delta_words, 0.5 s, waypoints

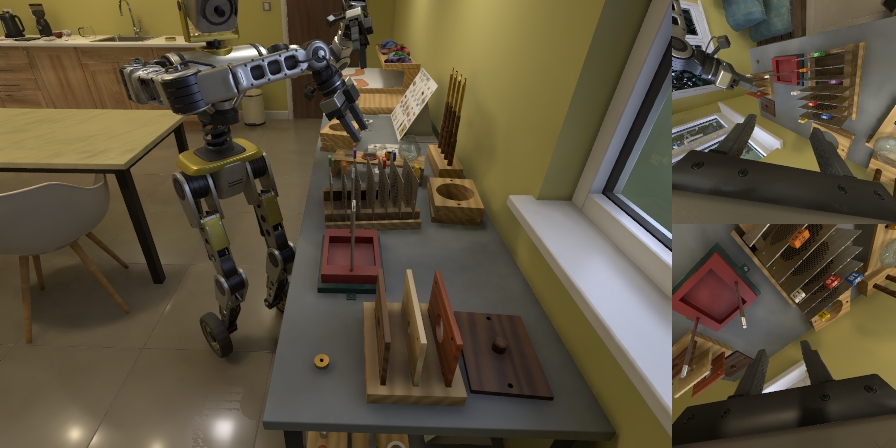R 60 318 915, 52 85 3, 35 -25 90, 46. L 73 189 1211, 5 70 -71, 31 67 68, 75. Base. Camera 653, 0 55 84, 100 0 0

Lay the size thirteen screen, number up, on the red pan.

R right 46 down 55 away 67 tipnear 11 ccw 16 tipright 10 L left 2 away 39 tipnear 1 ccw 2 B500500500
